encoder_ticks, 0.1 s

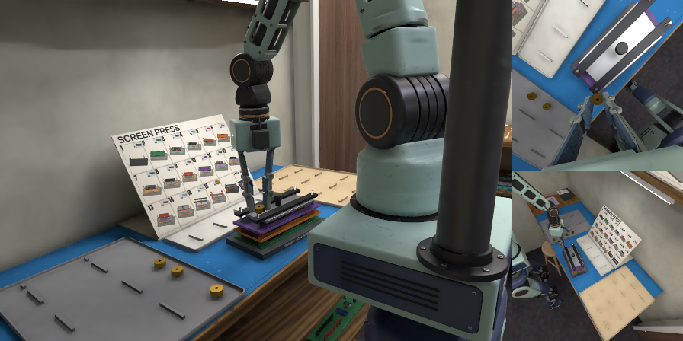R joints 31 13 25 137 -10 32 -142, 345 -42 136, 0 0 -100, -59 -81 0, 23. Torso joints 430. Base. Camera -140 562 430, 60 -75 -28, -79 -62 -5
2397,2195,2328,3606,1935,2408,434,23,430,0,0,2048

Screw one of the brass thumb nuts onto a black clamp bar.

2399,2202,2325,3598,1931,2409,432,0,430,0,0,2048
